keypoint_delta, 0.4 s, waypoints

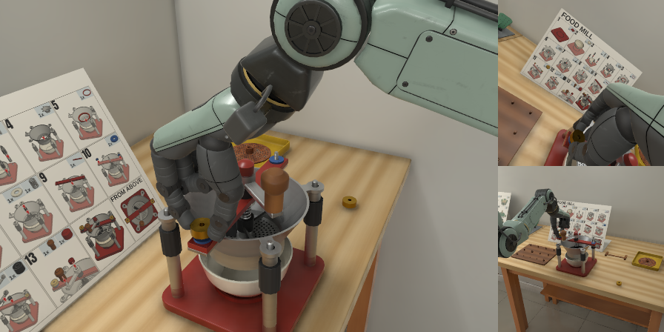R -58 293 389, -1 100 -1, -84 0 54, 9, tips 20 36 148, 21 75 150, 8 54 76, -14 52 67. Base. Camera 482, -1 50 87, 100 2 0

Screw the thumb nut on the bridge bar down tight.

R499501499487500500517501504t502514497i502486495m500500500r500500500 B500500500
